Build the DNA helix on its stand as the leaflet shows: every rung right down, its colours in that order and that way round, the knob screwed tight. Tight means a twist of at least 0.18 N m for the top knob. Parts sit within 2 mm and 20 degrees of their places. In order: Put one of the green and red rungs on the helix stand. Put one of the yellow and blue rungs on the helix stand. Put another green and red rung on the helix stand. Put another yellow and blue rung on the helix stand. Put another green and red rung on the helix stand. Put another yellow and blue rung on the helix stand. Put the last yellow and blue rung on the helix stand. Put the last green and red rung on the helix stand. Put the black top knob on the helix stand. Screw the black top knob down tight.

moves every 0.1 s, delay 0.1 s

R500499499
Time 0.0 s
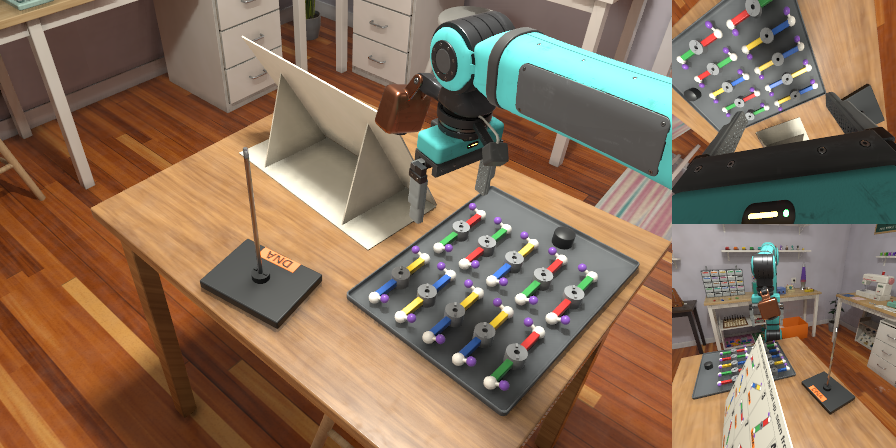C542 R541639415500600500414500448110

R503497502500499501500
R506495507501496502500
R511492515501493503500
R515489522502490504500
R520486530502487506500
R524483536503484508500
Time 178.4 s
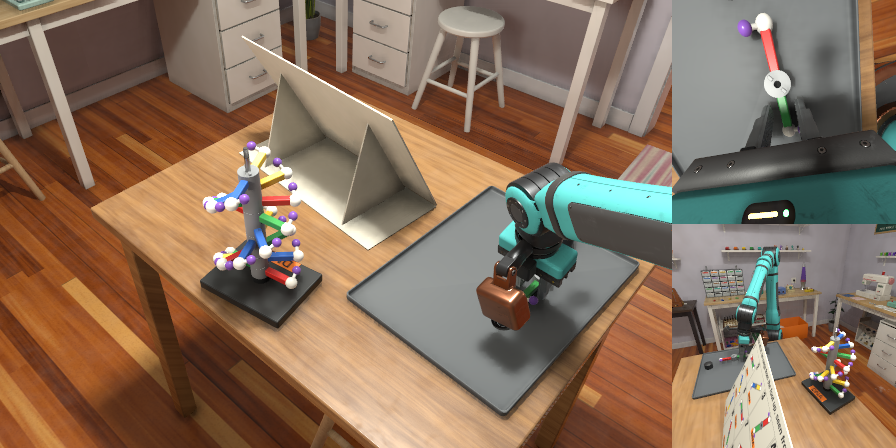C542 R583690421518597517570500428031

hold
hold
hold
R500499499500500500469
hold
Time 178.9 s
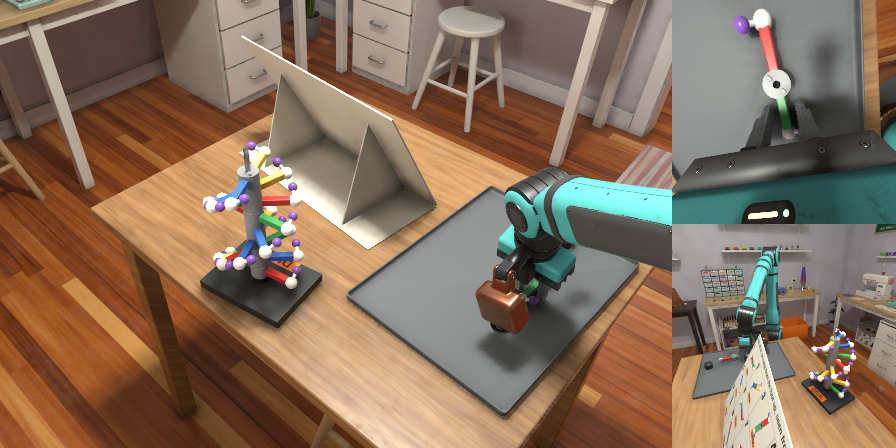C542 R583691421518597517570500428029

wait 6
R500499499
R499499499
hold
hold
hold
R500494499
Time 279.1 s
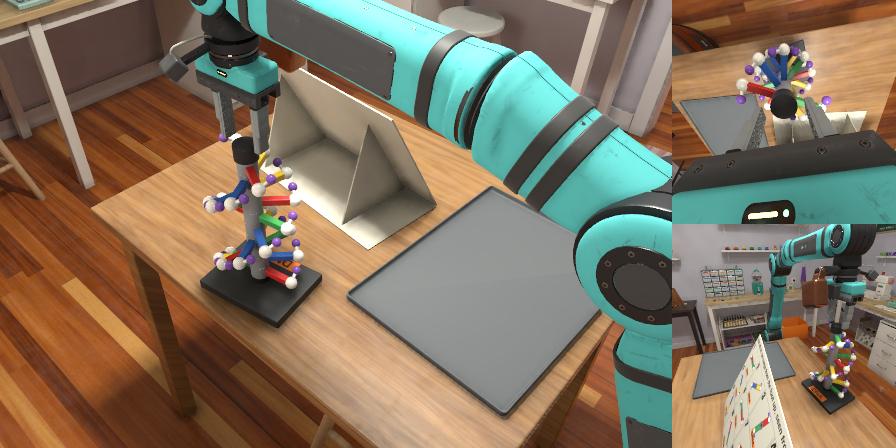C542 R467618427500600500422500562056

R530457488
R540464484500500500508
R547474481
R550481480500500500504
R552487479
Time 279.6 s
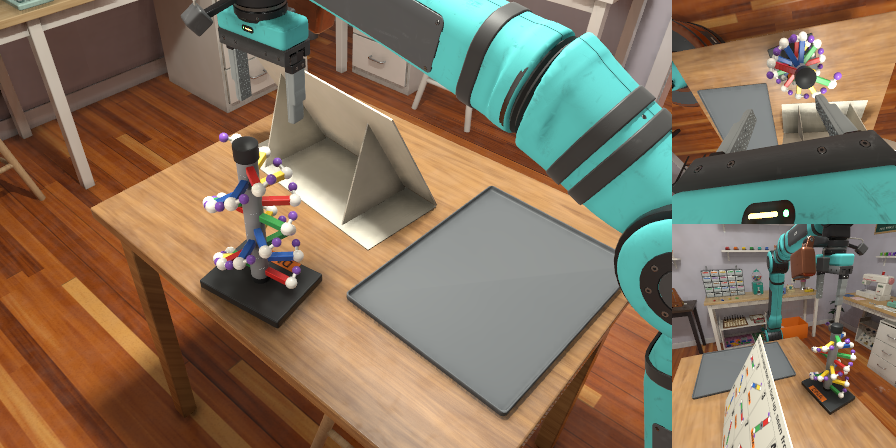C542 R480602422500600500422500562083

R552491479
R554493479
R553495480
R548497481
R541499484
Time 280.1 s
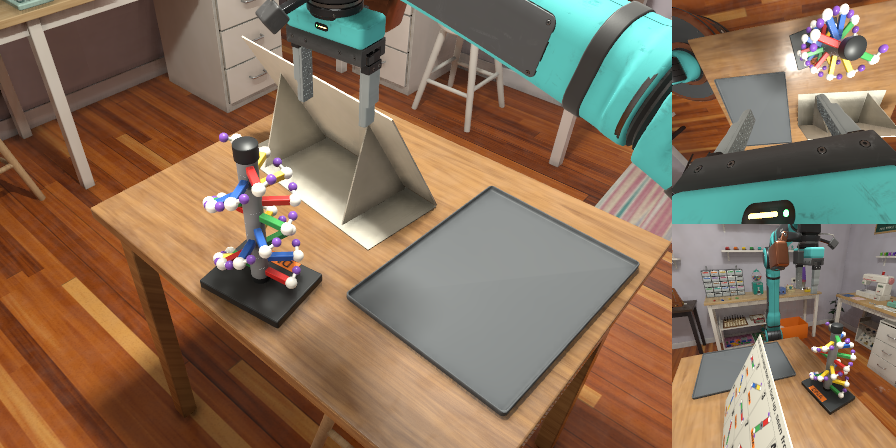C542 R502599413500600500422500562087

R531500487
R524499491
R514499494
R507499497
hold
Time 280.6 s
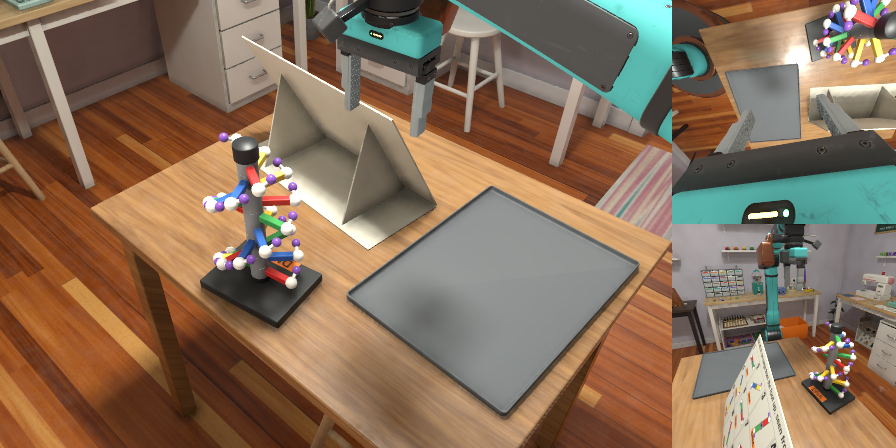C542 R515599408500600500422500562087

hold
hold
hold
hold
hold
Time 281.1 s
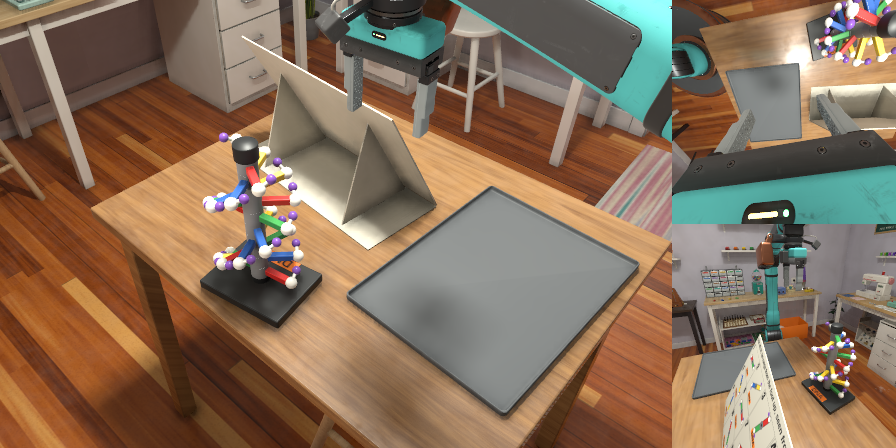C542 R515599408500600500422500562087

hold
hold
hold
hold
hold
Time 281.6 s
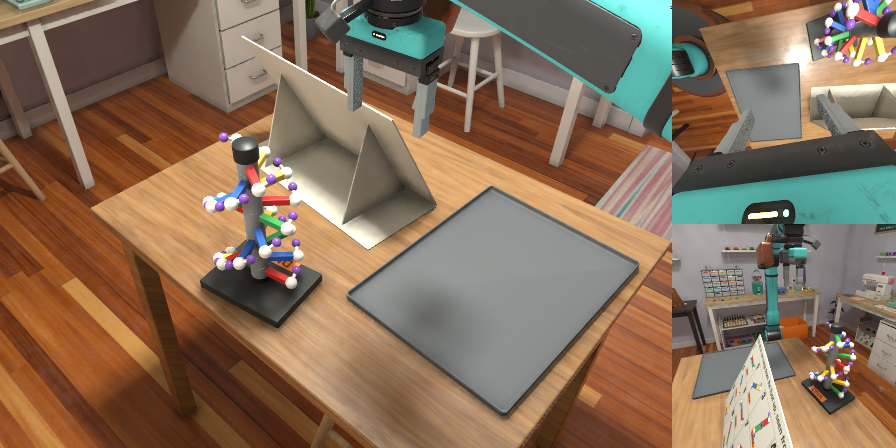C542 R515599408500600500422500562087

done
